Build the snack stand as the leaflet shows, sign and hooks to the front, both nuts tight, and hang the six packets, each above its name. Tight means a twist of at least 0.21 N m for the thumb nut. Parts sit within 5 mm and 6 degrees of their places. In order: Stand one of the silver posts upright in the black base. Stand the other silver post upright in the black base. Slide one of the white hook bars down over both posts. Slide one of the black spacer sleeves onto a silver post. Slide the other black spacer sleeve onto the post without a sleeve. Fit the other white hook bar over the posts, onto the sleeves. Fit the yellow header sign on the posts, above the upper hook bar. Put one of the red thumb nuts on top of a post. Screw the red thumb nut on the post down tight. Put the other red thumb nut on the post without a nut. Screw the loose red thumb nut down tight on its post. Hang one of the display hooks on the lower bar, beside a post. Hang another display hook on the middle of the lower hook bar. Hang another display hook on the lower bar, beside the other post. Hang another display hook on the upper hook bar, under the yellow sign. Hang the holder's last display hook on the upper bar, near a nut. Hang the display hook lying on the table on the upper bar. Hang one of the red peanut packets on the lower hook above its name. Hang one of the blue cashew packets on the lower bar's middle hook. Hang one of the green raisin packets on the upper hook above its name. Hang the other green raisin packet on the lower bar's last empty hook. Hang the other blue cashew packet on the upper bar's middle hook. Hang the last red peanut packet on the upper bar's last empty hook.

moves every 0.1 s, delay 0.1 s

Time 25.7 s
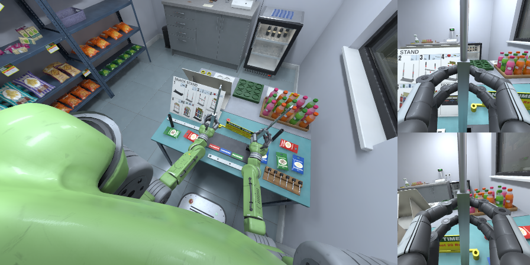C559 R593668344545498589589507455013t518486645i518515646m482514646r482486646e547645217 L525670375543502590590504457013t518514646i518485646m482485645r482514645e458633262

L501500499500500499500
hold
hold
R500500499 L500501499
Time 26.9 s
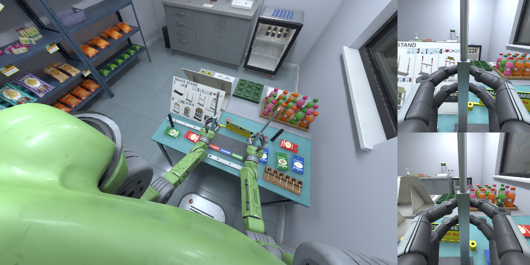C559 R592677344543499590590500457013t518486645i518515646m482514646r482486646e547646218 L526677375543500590590500457013t518514646i518485646m482485645r482514645e460636265

R499503499 L500503499
hold
hold
R500499499
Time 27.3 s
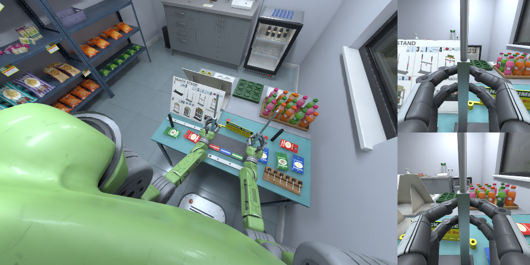C559 R591679344543499590590500457013t518486645i518515646m482514646r482486646e547646219 L527679375543499590590501457013t518514646i518485646m482485645r482514645e461637266

hold
hold
hold
R499499499 L499499499
hold
R499499498
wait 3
R500499500 L499499499
L499500500
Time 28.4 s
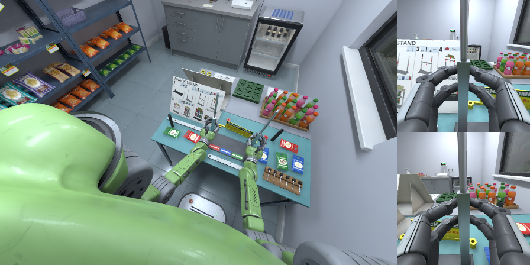C559 R591679344543499590590500457013t518486645i518515646m482514646r482486646e547646219 L526679375543499590590501457013t518514646i518485646m482485645r482514645e461637266

R500500500
R500501499 L500501500
R500502499 L500502500
R500502499 L500502499
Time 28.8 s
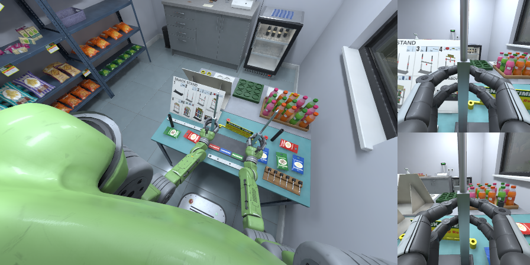C559 R592680344543499590590500457013t518486645i518515646m482514646r482486646e548646220 L526680375543499590590501457013t518514646i518485646m482485645r482514645e461637266

R500502499 L499502499
R500502499 L500502499
R500502499 L500501499
R500502499 L500501499
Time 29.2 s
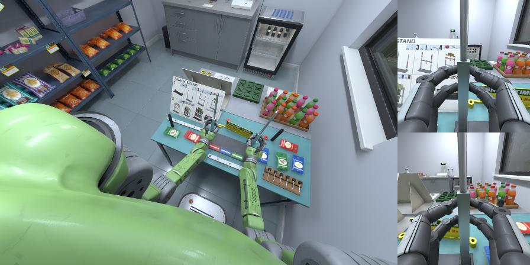C559 R592681344543499590590500457013t518486645i518515646m482514646r482486646e548646221 L526681375543499590590501457013t518514646i518485646m482485645r482514645e462637267

R500502498 L500502499
R499501499 L500502499
R499502499 L500502499
R499503499t500531481m500454465r500545468 L499502499
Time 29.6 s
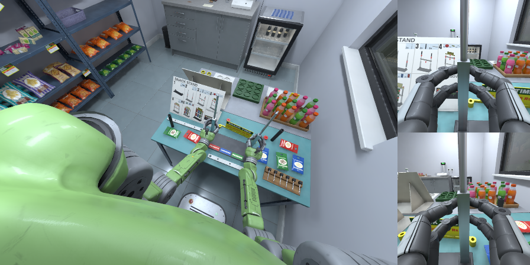C559 R592682344543499590590500457013t518486645i518515646m482514646r482486646e548646221 L527682375543499590590501457013t518514646i518485646m482485645r482514645e462637268

R500503499 L499502499
R500501500 L499502499
R500501499 L500501499
R500502499 L500501499
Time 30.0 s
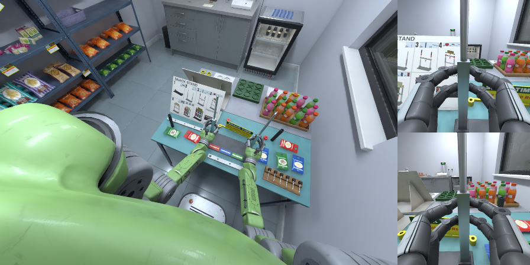C559 R592684344543499590590500457013t518486645i518515646m482514646r482486646e548646222 L526684375543500590590501457013t518514646i518485646m482485645r482514645e462638268

R500503499 L500501499
R500502499 L499502499
R500502498 L499503499
R500501498 L500503499
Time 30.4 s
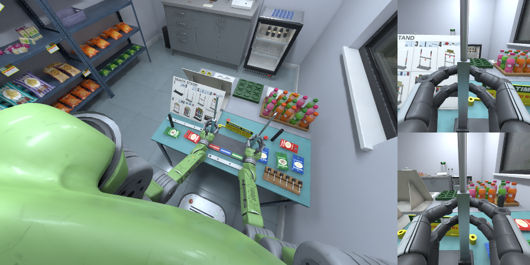C559 R592685344543500590590500457013t518486645i518515646m482514646r482486646e548646223 L526685375543499590590501457013t518514646i518485646m482485645r482514645e463638269

R499502499 L500503499
R499502499 L500502499
R500502499 L499502498
R500502499 L500502498
